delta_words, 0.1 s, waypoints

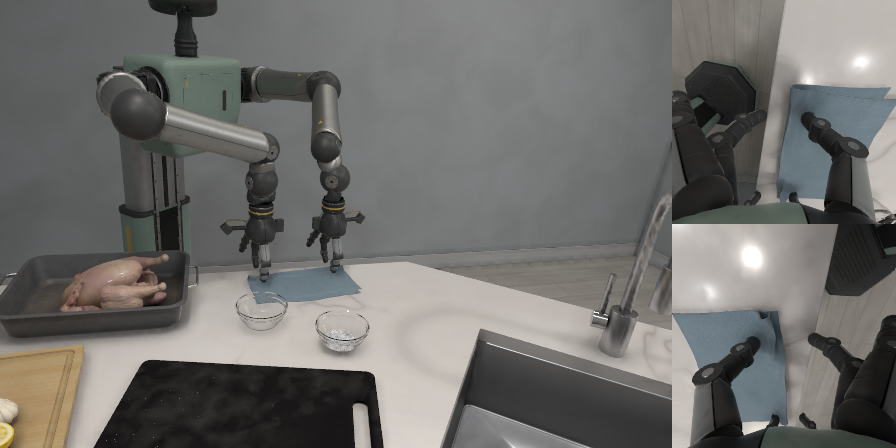R -153 568 1087, -1 100 1, -39 -1 92, 55, tips 0 -37 145, 23 102 130, 0 36 146, -23 102 129. L 25 569 1158, 1 100 0, 39 0 -92, 39, tips 0 29 145, 23 -100 131, 0 -28 147, -23 -101 130. Camera 593, 3 37 93, 100 -7 0

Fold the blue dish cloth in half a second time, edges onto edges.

R left 1 up 2 away 3 open 2t500499500i500501499m500501500r500501499 L left 1 up 3 away 4 open 1t500500500i500497498m500499500r500500500
